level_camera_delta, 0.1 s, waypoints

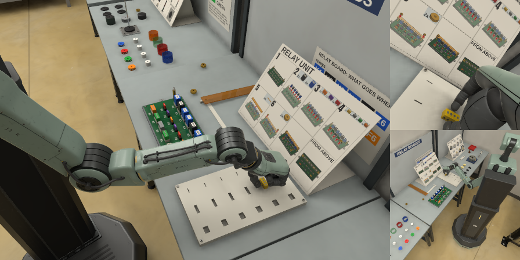R 206 747 532, 5 100 1, 96 -5 27, 12, tips 20 34 149, 20 78 151, 8 52 89, -13 48 80. Base. Camera 784, 0 71 71, 100 1 0

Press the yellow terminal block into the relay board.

R500500500500500500488t500508500i502489500m500500501r500500500 B500500500
